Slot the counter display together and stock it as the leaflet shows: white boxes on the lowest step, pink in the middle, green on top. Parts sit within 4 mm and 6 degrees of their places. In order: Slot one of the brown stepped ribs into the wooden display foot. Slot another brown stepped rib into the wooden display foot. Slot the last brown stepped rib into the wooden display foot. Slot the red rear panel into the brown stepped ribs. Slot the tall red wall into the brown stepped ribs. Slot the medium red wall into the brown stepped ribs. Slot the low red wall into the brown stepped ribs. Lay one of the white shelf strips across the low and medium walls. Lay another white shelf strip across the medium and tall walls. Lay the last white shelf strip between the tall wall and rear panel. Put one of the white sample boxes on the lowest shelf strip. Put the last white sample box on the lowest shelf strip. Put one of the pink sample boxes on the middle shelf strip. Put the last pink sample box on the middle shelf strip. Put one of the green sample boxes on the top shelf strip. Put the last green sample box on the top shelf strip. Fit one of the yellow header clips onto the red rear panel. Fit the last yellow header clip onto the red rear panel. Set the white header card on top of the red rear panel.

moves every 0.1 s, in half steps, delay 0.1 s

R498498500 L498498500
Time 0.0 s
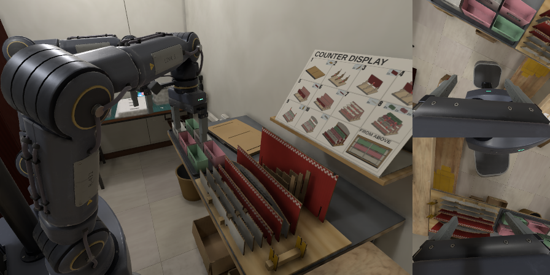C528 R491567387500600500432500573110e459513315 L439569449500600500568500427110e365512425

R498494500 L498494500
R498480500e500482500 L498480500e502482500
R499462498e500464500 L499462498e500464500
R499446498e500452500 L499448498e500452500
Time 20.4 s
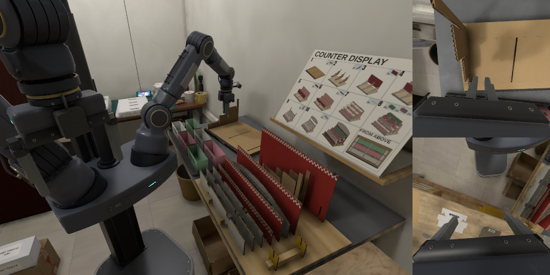C528 R452551322500600500566500575110e377498346 L531612536497600500535501406015e495511480

L525468389497536505500
L525468387499534506500
L523470386499534506500
L520472390499532506500
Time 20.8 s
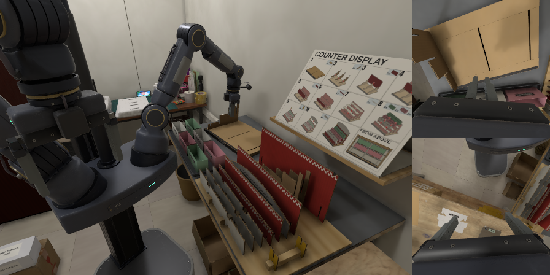C528 R452551322500600500566500575110e377498346 L536606513493600500511501401015e487504473

L520472390499532506500
L518470391500532508500
L517470393500532508500
L518470389501530506500
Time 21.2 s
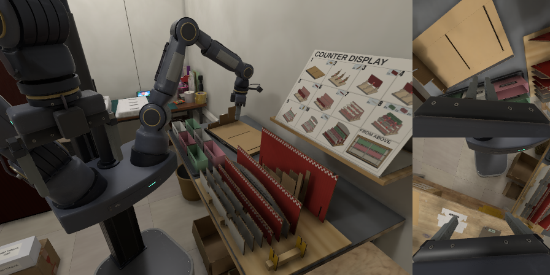C528 R452551322500600500566500575110e377498346 L541600490488599502487501401015e483501470

L517472387501528504500
L517478385499528504500
L519486387500530502500
L525494387499532498500
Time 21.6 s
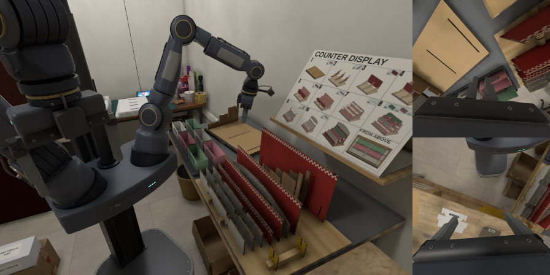C528 R452551322500600500566500575110e377498346 L545595467486599506467501406015e485501466

L530500384497534495500
L532504382495536495500
L533508387495538495500
L532508391496538493500
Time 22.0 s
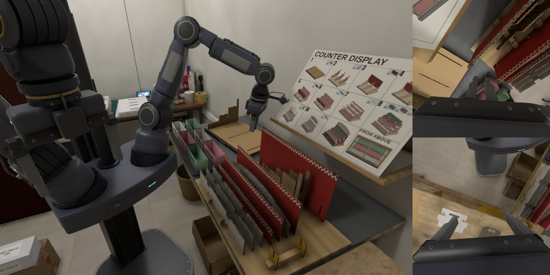C528 R452551322500600500566500575110e377498346 L552596443490599507445500417015e492503460

L533508387494540492500
L533506389493538494500
L535506389493538494500
L533508389493540494500
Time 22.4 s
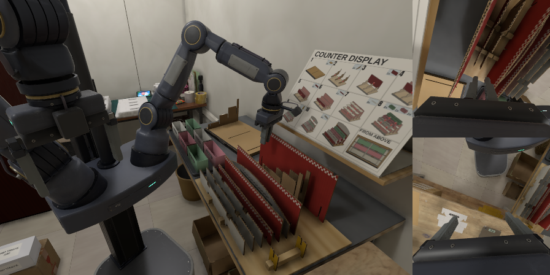C528 R452551322500600500566500575110e377498346 L560598420496600505424500435015e500508450

L531510386493540494500
L529512396493534496500
L525514413495530497500
L517520446497518497500
